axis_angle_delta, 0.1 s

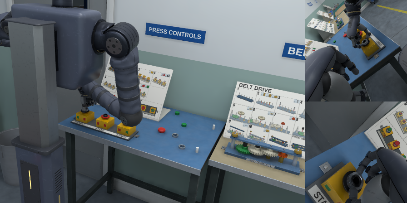R 336 92 59, 0 1 -100, 95 32 0, 16, tips 18 25 107, 18 67 109, 7 45 62, -10 43 56, -22 42 51. L 398 359 171, -5 -25 -97, 16 95 -26, 19, tips 15 -23 125, 15 -70 125, 6 -43 74, -10 -41 66, -22 -39 59. Camera -843 -676 700, 88 30 -38, 36 -93 8

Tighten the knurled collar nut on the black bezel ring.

right position: 0.0 0.2 0.1; rotation: -0.02 -0.02 -1.00 10.5; gripper: 0.1; thumb: 0.1 0.8 -0.4; index: 0.1 -1.0 -0.4; middle: 0.0 -0.1 0.1; ring: 0.0 0.0 0.0; little: 0.1 0.0 0.0
left position: 0.0 0.0 0.0; gripper: 1.9; thumb: 0.0 0.0 0.0; index: 0.0 0.1 0.0; middle: 0.0 0.0 0.0; ring: 0.0 0.0 -0.1; little: 0.0 0.0 -0.1
